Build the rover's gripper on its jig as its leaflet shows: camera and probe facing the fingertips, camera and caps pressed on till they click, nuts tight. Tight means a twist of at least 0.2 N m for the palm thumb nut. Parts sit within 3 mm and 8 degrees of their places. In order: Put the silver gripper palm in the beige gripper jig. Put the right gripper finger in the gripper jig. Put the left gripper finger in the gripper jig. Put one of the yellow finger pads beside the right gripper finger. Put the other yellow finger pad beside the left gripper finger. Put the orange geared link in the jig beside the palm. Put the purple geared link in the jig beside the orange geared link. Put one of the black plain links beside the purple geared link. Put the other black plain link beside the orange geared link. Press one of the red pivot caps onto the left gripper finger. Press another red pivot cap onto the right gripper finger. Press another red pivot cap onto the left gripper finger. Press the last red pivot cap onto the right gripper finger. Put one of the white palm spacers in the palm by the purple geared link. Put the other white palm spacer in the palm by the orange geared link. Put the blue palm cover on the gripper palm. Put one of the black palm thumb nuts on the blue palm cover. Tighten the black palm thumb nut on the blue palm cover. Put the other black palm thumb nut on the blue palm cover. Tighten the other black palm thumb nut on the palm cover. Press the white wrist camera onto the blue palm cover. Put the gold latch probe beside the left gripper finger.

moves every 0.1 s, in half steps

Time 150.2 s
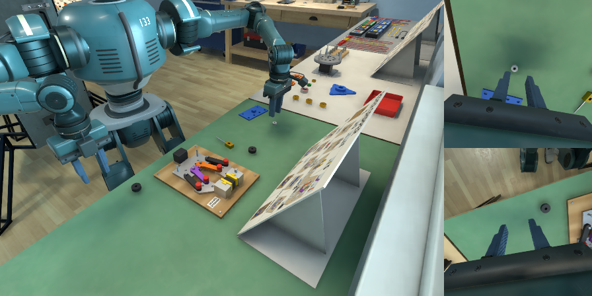C538 R419608361500600500568500574041e347548341 L547622456501600500431500428030e530551527

L510516510
L503512503500498500500
hold
hold
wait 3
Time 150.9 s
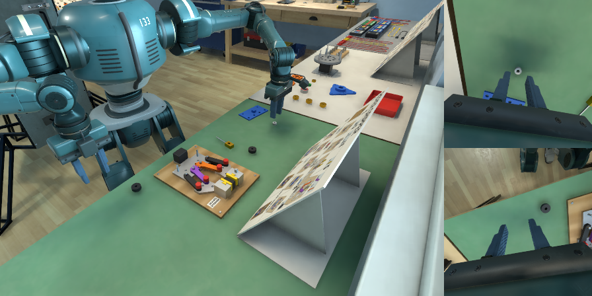C538 R419608361500600500568500574041e347548341 L548624456501600500432501427030e530551528

L498508500
L498518500
L500534500500502500500
L500544500
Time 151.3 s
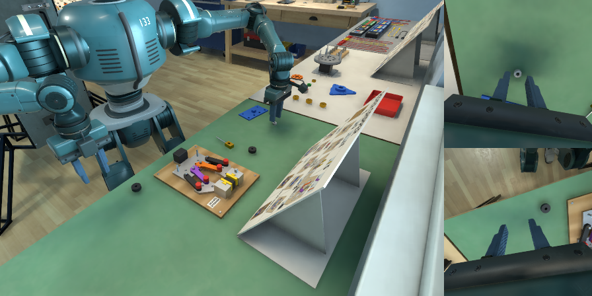C538 R419608361500600500568500574041e347548341 L548629456501600500431500428030e531551527

L500538500
L500522500
L500510500
L500504500
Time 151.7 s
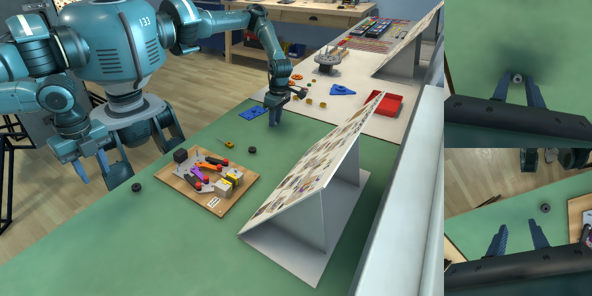C538 R419608361500600500568500574041e347548341 L548633456501600500431500427030e532552525

hold
L500500500500500500470
hold
hold
hold
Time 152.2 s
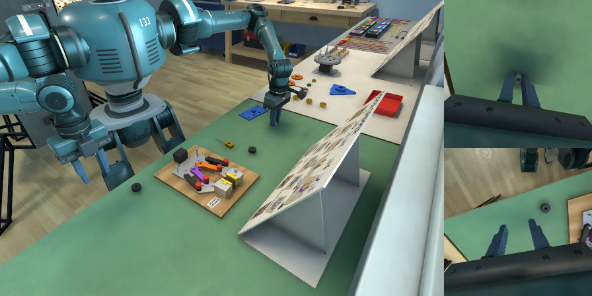C538 R419608361500600500568500574041e347548341 L548633456501600500431500427015e532552525

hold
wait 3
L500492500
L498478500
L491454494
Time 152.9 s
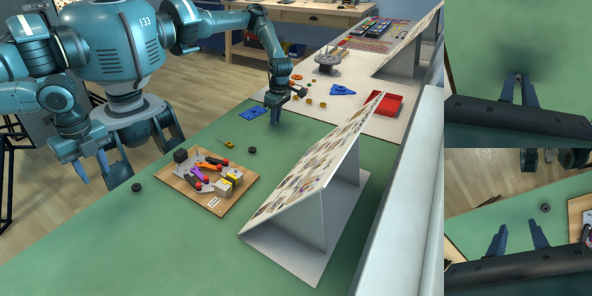C538 R419608361500600500568500574041e347548341 L548631456501600500431500427015e531552526

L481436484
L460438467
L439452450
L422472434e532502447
